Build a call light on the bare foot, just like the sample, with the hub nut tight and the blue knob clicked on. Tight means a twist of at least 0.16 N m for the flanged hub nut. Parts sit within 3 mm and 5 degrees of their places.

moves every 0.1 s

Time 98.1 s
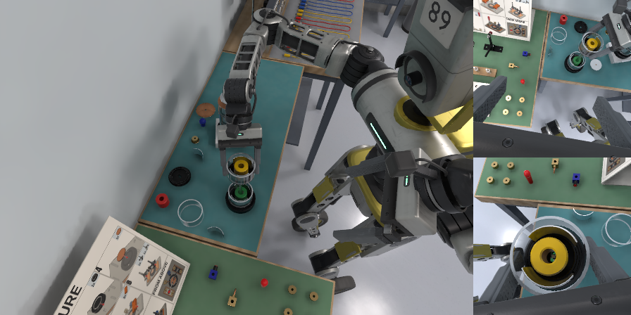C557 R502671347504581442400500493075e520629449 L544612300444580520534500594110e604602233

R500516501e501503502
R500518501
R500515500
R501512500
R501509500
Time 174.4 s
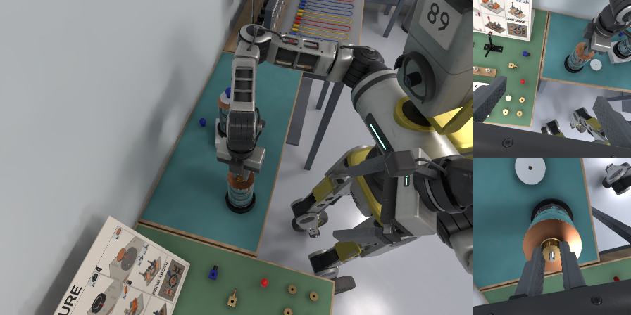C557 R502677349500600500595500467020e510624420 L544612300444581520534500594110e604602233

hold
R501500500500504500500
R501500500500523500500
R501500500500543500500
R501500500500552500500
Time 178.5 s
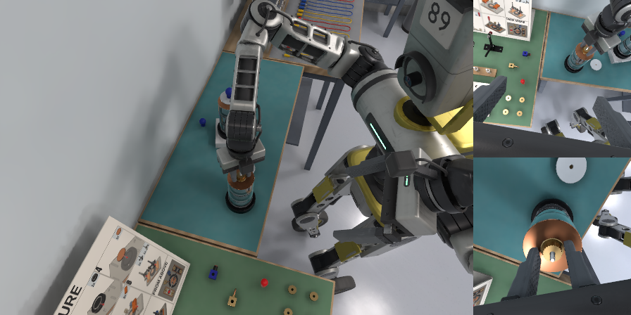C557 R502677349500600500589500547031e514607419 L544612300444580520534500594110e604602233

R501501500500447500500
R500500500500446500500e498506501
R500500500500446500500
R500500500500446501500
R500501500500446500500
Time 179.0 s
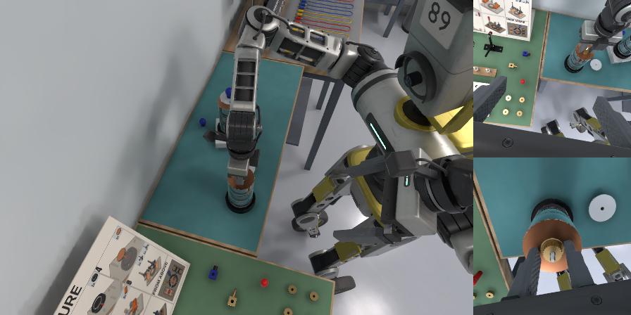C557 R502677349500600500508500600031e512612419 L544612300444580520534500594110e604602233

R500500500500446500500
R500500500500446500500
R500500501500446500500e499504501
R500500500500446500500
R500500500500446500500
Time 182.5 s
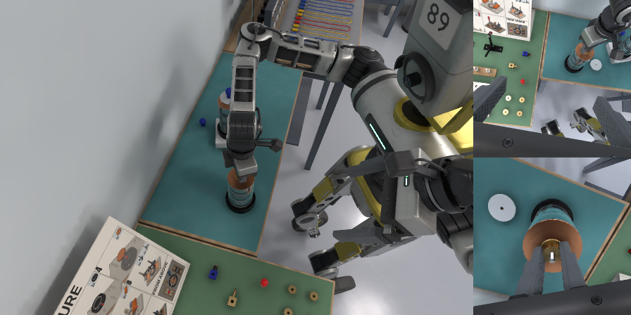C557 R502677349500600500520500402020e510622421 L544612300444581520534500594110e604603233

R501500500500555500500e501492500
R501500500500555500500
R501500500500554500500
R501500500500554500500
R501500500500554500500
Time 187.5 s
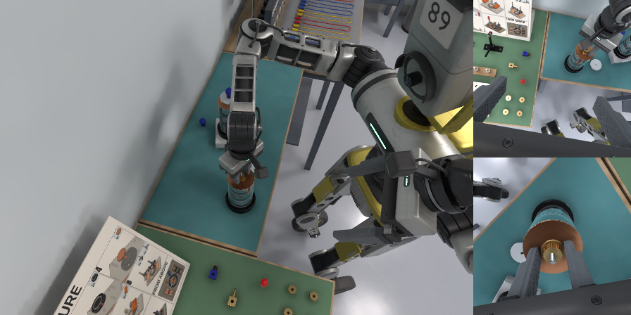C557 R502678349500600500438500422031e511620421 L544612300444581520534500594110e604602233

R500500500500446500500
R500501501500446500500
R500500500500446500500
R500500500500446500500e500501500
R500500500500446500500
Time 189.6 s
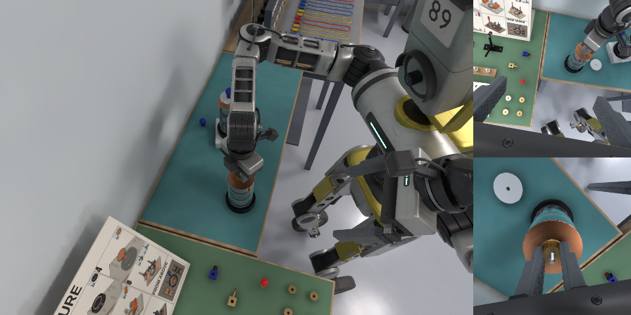C557 R502678349500600500557500418020e510623421 L544612300444581520534500594110e604602232

R501500499500554500500e501494499
R501500499500554500500
R501500499500554500500
R500500499500550500500
R500501499500543500500
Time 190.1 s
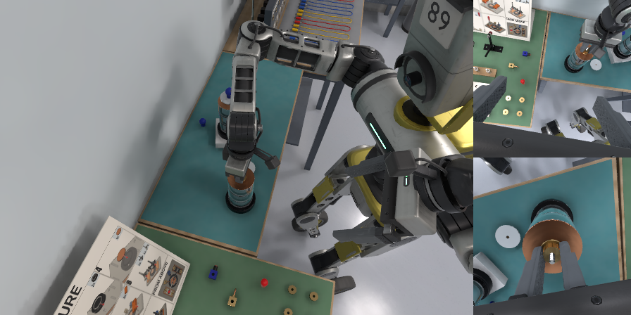C557 R502678349500600500462500408020e510621420 L544612300444581520534500594110e604602233

R500501499500538500500
R501501500500536500500e501495500
R501502500500536500500
R501502500500536500500
R501502500500536500500
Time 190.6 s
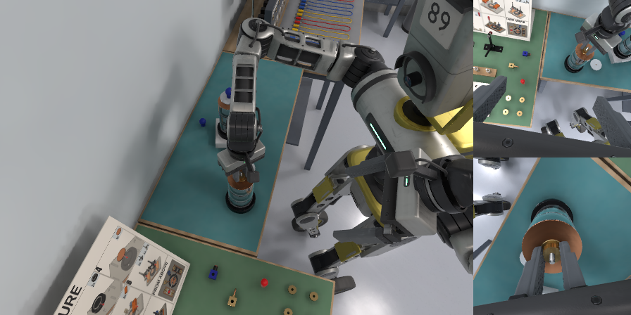C557 R502678349500600500415500448020e511619420 L544612300444580520534500594110e604602233

R501503500500536500500
R501503500500536500500
R501504500500536500500e501495501
R501504500500536500500
R501504500500535500500
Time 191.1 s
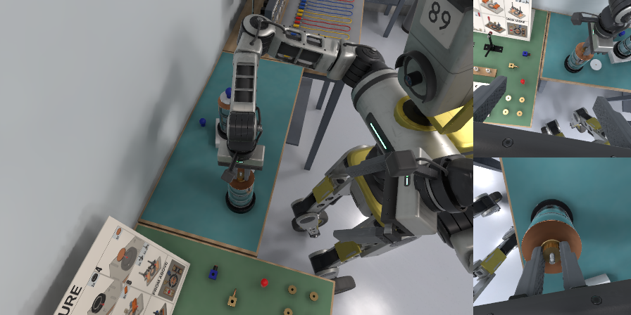C557 R502678349500600500402500520020e511617420 L544612300444580520534500594110e604602233

R502505500500535500500
R502505499500536500500
R501506499500536499500
R501505499500536499500
R501505499500536499500
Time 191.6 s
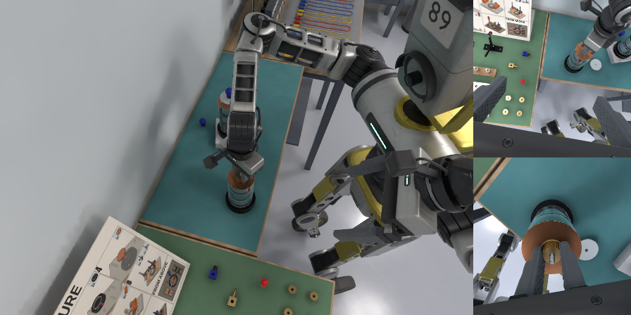C557 R502678349499600500436500577020e511616420 L544612300444580520534500594110e604602233

R501505499500536499500
R501505499500536499500e501495499
R501505499500536500500
R501505499500531500500
R501505499500522499500
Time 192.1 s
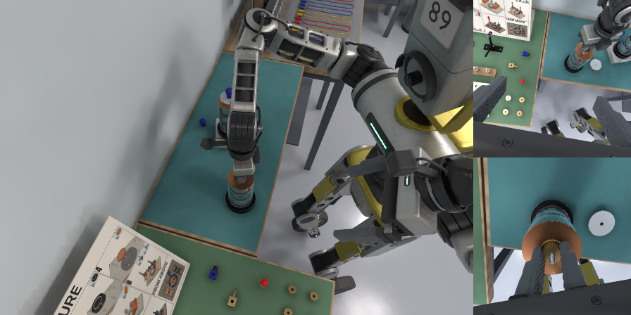C557 R502678349499600500490500599020e512613420 L544612300444580520534500594110e604602233

R501505499500515499500
R501505499500513500500
R499500500500496500500
hold
hold
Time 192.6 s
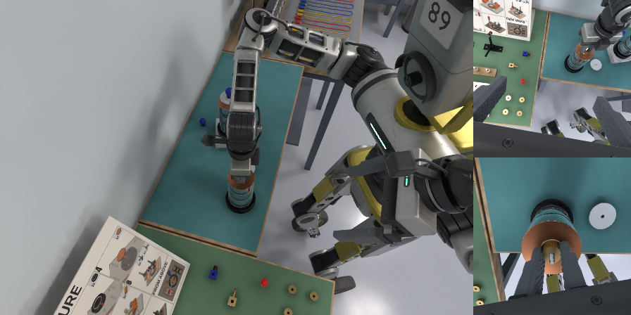C557 R502678349500600500503500600020e512613420 L544612300444581520534500594110e604602233

hold
hold
R500500499500500500516
hold
hold
hold
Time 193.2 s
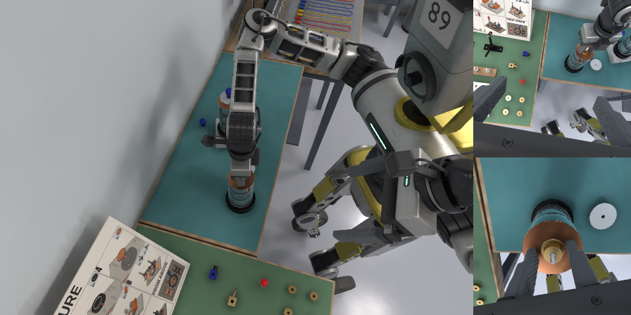C557 R502678349500600500503500600036e512613419 L544612300444580520534500594110e604602233

hold
hold
R499490501
R499479502
R501470505
R503468512500498500503
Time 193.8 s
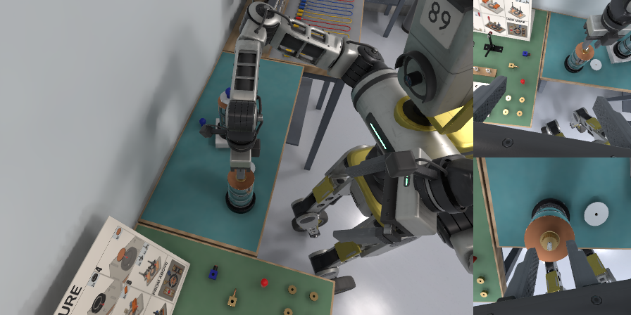C557 R502668350500600500502500600036e513610421 L544612300444580520534500594110e604602233

R507478527500492500500
R511495540500485500517
R511514542500481500500
R508529537500478500517
R505541529501477500500e507520528
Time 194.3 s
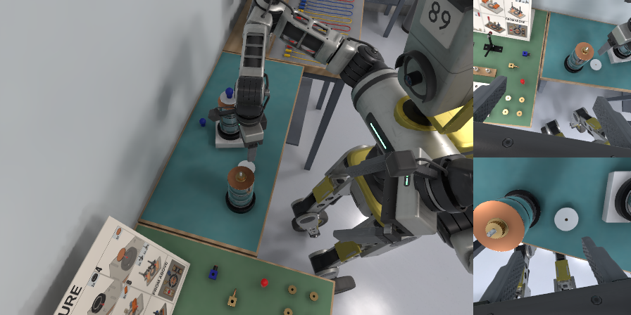C557 R506671368499600500475500597073e518613440 L544612300444580520534500594110e604602233

R503548523501477500503
R501551515500478500500
R500551510500478500500
R500549505500481500500
R500545502500486500500
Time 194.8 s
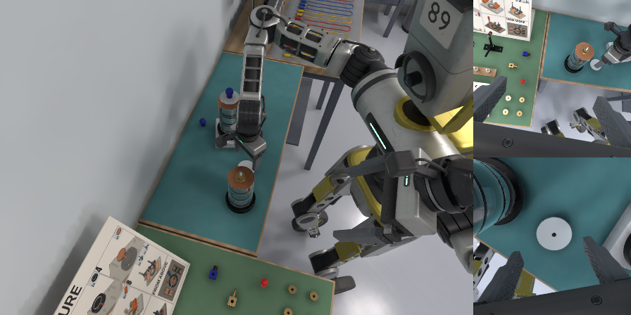C557 R507700376500600500436500577076e518626445 L544612300444580520534500594110e604602233

R500535501500493500500e496512495
R499524500500498500500e497507496
R499512500
hold
R500499500
hold
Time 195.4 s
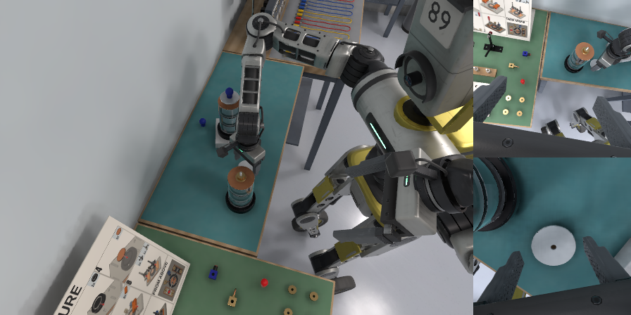C557 R507709376500600500433500574076e517630444 L544612300444581520534500594110e604602233

hold
hold
R500505502
R500511503
R500513502
R500512501
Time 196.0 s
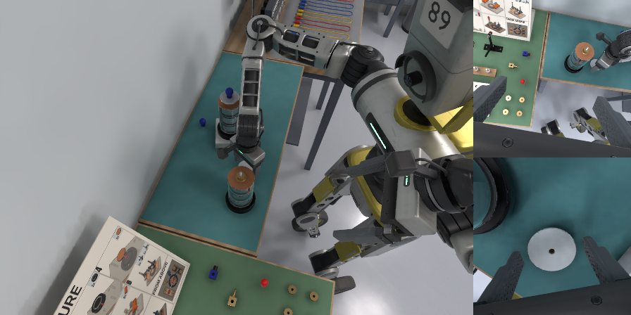C557 R507713377500600500433500574076e517632444 L544612300444581520534500594110e604602233

R500507500
hold
hold
R500500500500500500476
hold
hold
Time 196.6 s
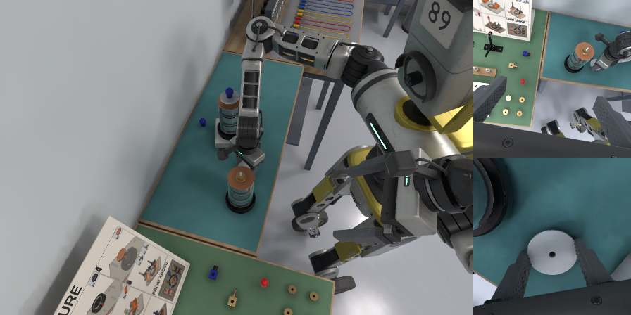C557 R507714377500600500433500574054e517633443 L544612300444580520534500594110e604602233

hold
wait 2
R500490500
R501478500
R500466500
R500457498
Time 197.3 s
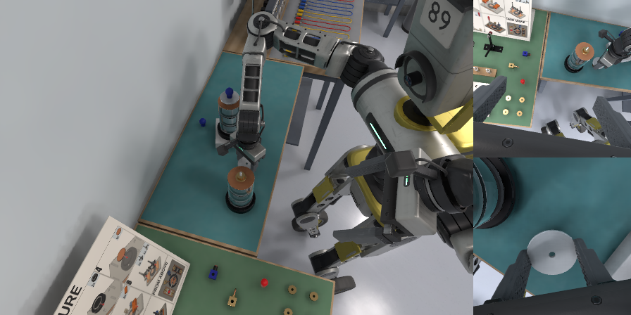C557 R507706377500600500433500575055e518629445 L544612300444580520534500594110e604602233

R500451496
R500450493e502475497
R500451487e499474490
R498454481
R496461474
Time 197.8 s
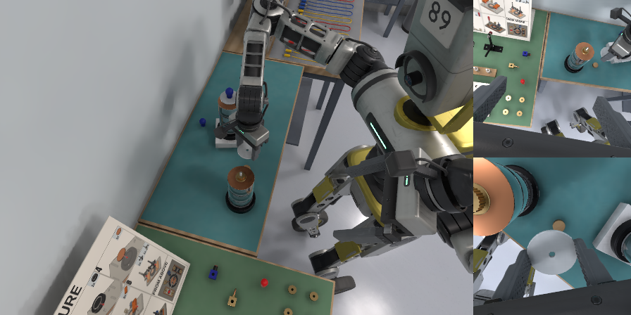C557 R507682373500600500433500574055e518617442 L544612300444580520534500594110e604602233

R494468469
R494481472
R494493478
R496499488
hold
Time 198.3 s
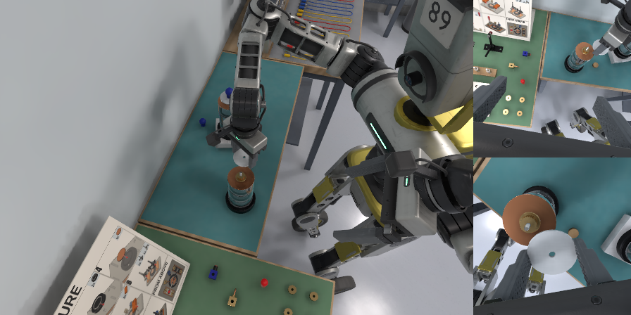C557 R504670359500600500433500574055e515612430 L544612300444581520534500594110e604602233

hold
hold
R498501493
R496501485
R495501478
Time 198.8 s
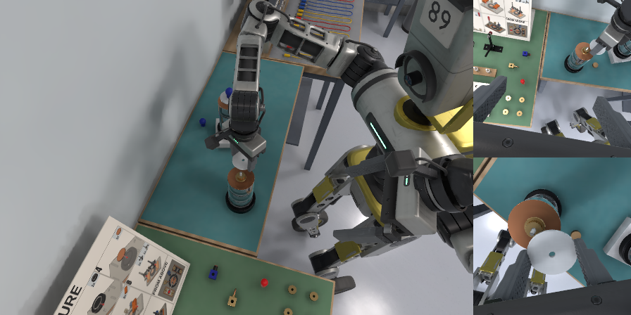C557 R503670356500600500433500574055e514612427 L544612300444580520534500594110e604602233

R495501477
R497504484
R499508494
R499509499
R499507500
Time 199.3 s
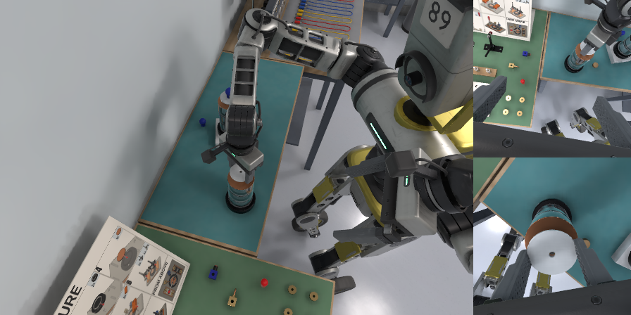C557 R502673349500600500433500574055e512613420 L544612300444581520534500594110e604602233

hold
hold
hold
R500503500
R499505500
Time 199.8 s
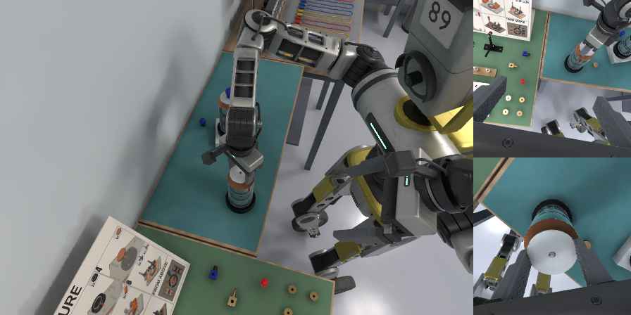C557 R502675349500600500433500574055e512614420 L544612300444580520534500594110e604602233

R499506500
R499505500
R499504500
hold
hold
R499500500500500501517
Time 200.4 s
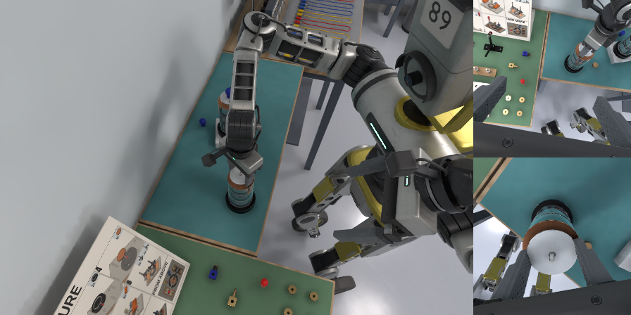C557 R502676349500600500433500574055e511615420 L544612300444580520534500594110e604602233

hold
R499500500500500500500
hold
hold
hold
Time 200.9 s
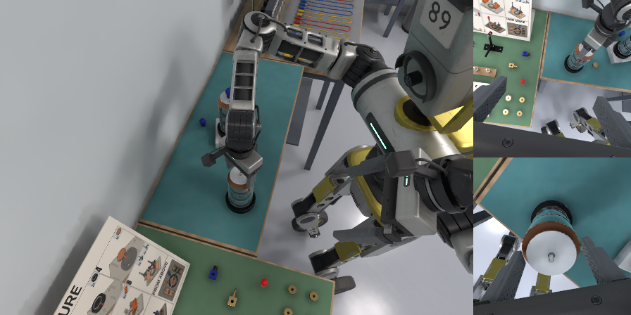C557 R501676349500600500433500574072e511615420 L544612300444580520534500594110e604602233

R500490500
R499479501e504487501
R493468507500497500500
R486464515500494500500
R477469526500488500500
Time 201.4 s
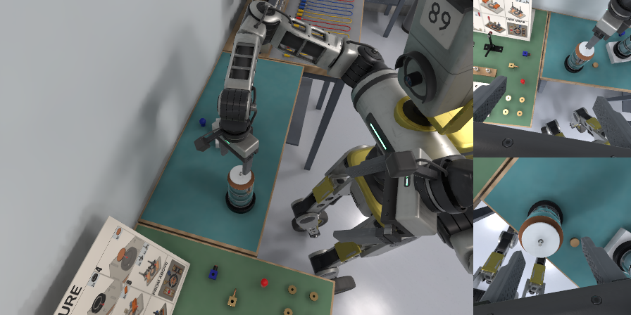C557 R497662353499600500428500570072e514610423 L544612300444580520534500594110e604602233

R471478535500482500497
R469486540500478500507
R470492541500476500490
R472499542501475500492
R473504544501475500490
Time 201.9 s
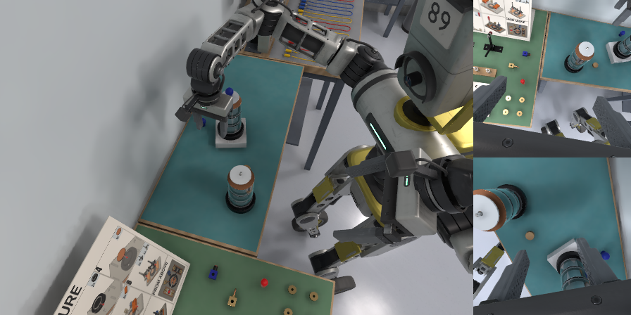C557 R482657373500600500408500538061e517612436 L544612300444580520534500594110e604602233

R476509545500475500500
R479514545500475501486e510508524
R482519544500474501500e509511522
R484522543501474500481e509513520
R486526542501475500500
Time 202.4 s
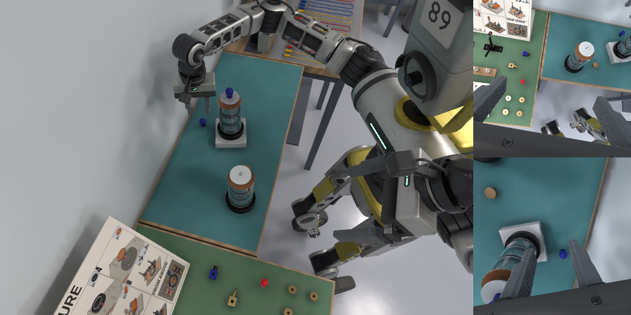C557 R470667399500600500401500487042e521619448 L544612300444580520534500594110e604602233

R489528541500475500500
R492532540500475500500
R494535538500476500500
R496539534500479500500
R497542530500484501500
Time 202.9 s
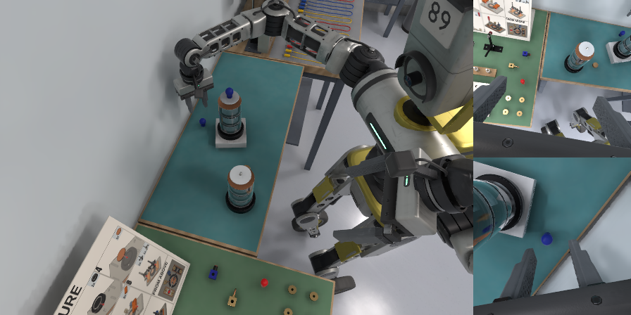C557 R466686419500600499415500447042e527627457 L544612300444580520534500594110e604602233

R499544524500490501500
R500542517500495500500
R500534509
R500523503
R501512499
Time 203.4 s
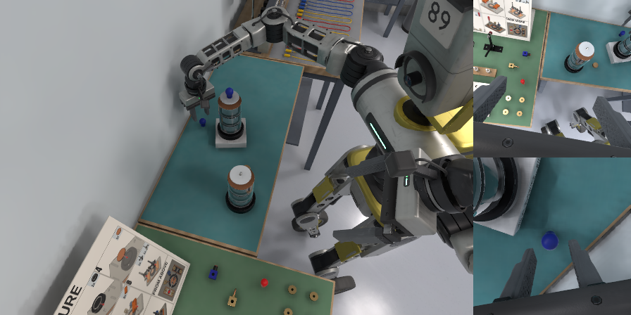C557 R466704426500600499419500441042e528634459 L544612300444580520534500594110e604602233

hold
R500500500
hold
R500501500
R501509501
R501518503
R501522503
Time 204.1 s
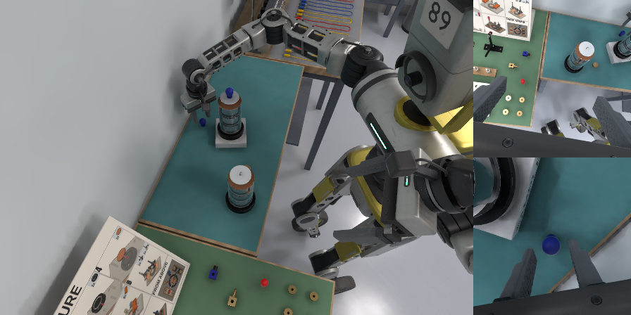C557 R467708426500600499419500441042e528636459 L544612300444580520534500594110e604602233

R500520501e496503496
R500512500e497500497
R499503500e499500499
hold
R500499501500500500471
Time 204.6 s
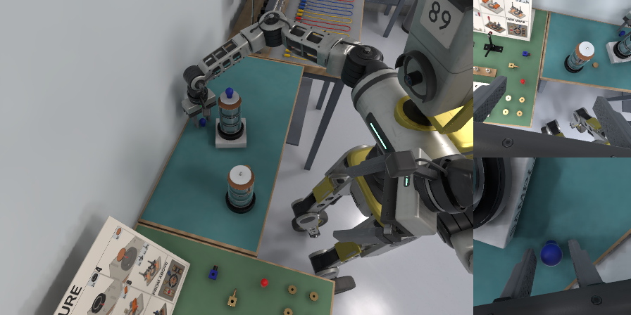C557 R466714427500600499419500441042e527637458 L544612300444580520534500594110e604602232

hold
hold
hold
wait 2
R499490499
R498479497
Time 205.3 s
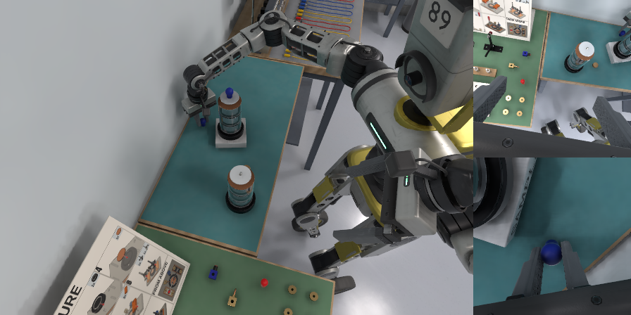C557 R466713427500600499419500441024e528637459 L544612300444580520534500594110e604602232

R496467493
R494460488
R495455481
R498455476
R500458471
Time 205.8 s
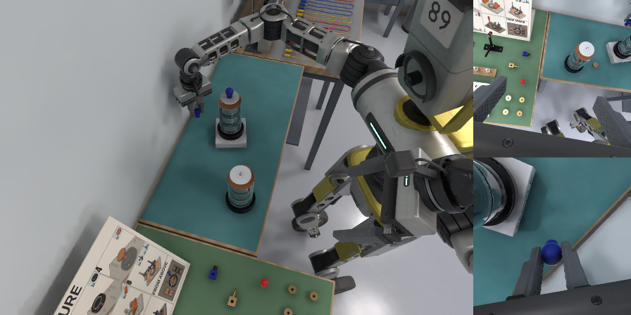C557 R464693420500600499419500441024e526630456 L544612300444581520534500594110e604602232

R503461467
R507464462
R512468459e492482485
R516473458e492485485
R518477458e492487484
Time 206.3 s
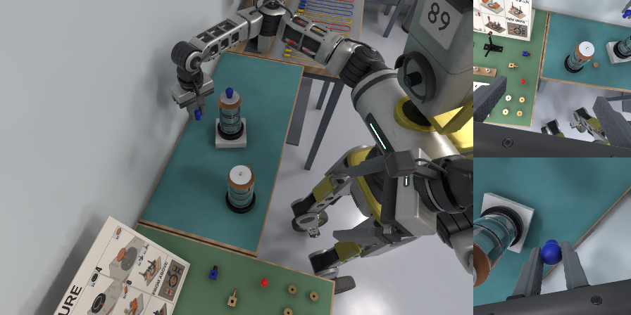C557 R469672398500600500419500441024e521622449 L544612300444581520534500594110e604602233

R520482457e491489482
R522485457
R525489457
R527492458
R528495460
